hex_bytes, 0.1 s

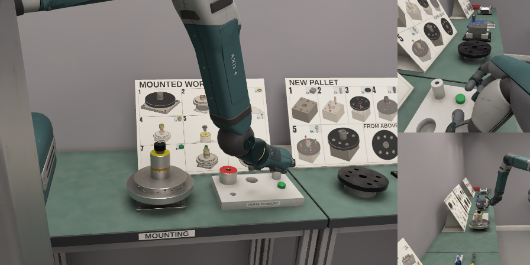R 193 396 805, -2 75 67, 100 0 2, 22, tips 16 21 107, 17 73 108, 6 44 74. Camera 483, 1 35 94, 100 -3 0

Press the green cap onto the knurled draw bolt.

7AD89B83C7D9820838C3F800800800800800800800800800
